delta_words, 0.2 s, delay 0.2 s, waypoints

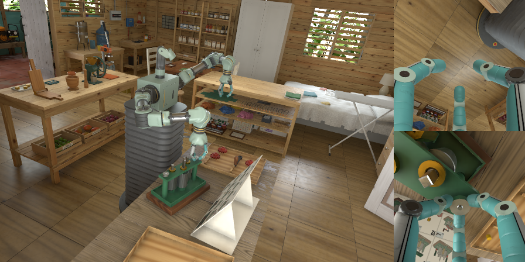R 73 728 1198, 1 100 0, 52 0 85, 22, tips 0 -19 146, 17 11 147, -16 9 146. L 259 581 1872, 0 100 0, -73 0 -68, 46, tips 0 31 146, 27 -15 147, -27 -15 147. Base. Camera 910, 5 43 90, 99 -10 0

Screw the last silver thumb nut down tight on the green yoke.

R left 2 up 1 near 1 cw 61 close 14t500516492i478486487m523490487 L left 1 tipaway 0 open 1t500500500i500499500m500500500 B500500500
